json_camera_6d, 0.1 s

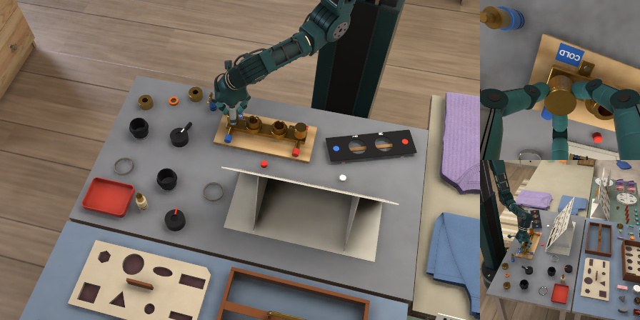R -23 -140 1552, 3 53 85, 90 35 -25, 30, tips 0 -23 152, 20 12 152, -20 12 152. Base. Camera 1321, -3 -52 -85
{"arm": {"position": [-0.023, -0.140, 1.552], "rotation": [0.429, -0.776, 0.462, 0.903, 0.349, -0.252], "gripper": 0.030, "thumb": [0.000, -0.023, 0.152], "index": [0.020, 0.012, 0.152], "middle": [-0.020, 0.012, 0.152]}, "base": [0.000, 0.000, 0.000]}

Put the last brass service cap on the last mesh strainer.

{"arm": {"position": [-0.023, -0.139, 1.551], "rotation": [0.601, -0.691, 0.403, 0.799, 0.497, -0.339], "gripper": 0.015, "thumb": [0.000, -0.010, 0.147], "index": [0.008, 0.000, 0.144], "middle": [-0.006, 0.002, 0.145]}, "base": [0.000, 0.000, 0.000]}
